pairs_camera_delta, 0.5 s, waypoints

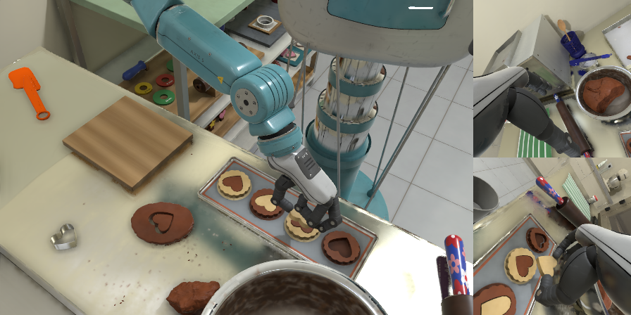R 101 101 698, -13 76 64, 79 47 -40, 21, tips 17 22 107, 17 71 108, 6 45 63. L 217 -64 374, -3 66 75, 21 -73 65, 96, tips 15 12 123, 21 -106 124, 4 -106 125. Base. Camera 640, 3 -66 -75

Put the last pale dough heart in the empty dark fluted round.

R: position x=+59 y=+32 z=-7 rotation rx=-2.1 ry=-3.5 rz=-1.2 grip=-15 thumb thumb_x=+0 thumb_y=+5 thumb_z=-1 index index_x=+1 index_y=-6 index_z=-2 middle middle_x=+0 middle_y=+0 middle_z=+0 | L: position x=+0 y=+0 z=+0
